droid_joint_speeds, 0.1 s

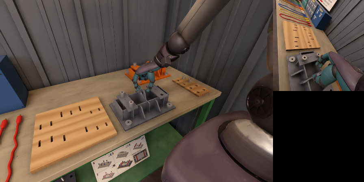R joints 38 29 26 123 -114 -22 60, 458 7 124, 1 3 -100, 74 67 2, 29, tips 15 24 124, 24 69 125, 6 69 125, -10 40 65, -22 39 58. Torso joints 771. Base. Camera 60 273 434, 71 -42 -56, -50 -87 1

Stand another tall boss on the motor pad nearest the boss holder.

[0.15, 0.18, -0.37, -0.33, -0.34, -0.29, 0.11, 0.70, 0.000, 0.000, 0.000, 0.000, 0.000, 0.000, 0.000, 0.000, 0.000, 0.000, 0.000, 0.000, 0.000, 0.000, 0.000, -0.002, 0.000, 0.000, 0.00]
